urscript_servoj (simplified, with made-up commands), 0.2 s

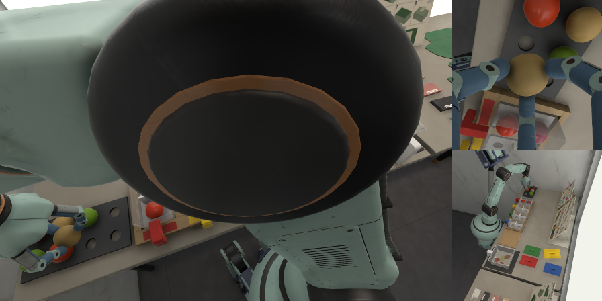R joints -59 18 91 -10 66 83, 259 425 101, 0 0 -100, 94 -33 0, 38, tips 0 -27 147, 24 14 146, -23 13 146. Torso joints 180. Base. Head -29 57. Camera 39 176 528, 47 -26 -84, -48 -88 0
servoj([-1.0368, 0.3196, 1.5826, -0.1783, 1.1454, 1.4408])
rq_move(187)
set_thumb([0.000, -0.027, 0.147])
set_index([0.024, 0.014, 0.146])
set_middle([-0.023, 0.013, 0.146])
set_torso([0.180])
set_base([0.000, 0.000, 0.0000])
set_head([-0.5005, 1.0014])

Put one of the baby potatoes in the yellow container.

servoj([-1.0430, 0.3076, 1.5466, -0.1755, 1.1975, 1.4381])
rq_move(214)
set_thumb([0.000, -0.019, 0.144])
set_index([0.016, 0.009, 0.143])
set_middle([-0.015, 0.008, 0.143])
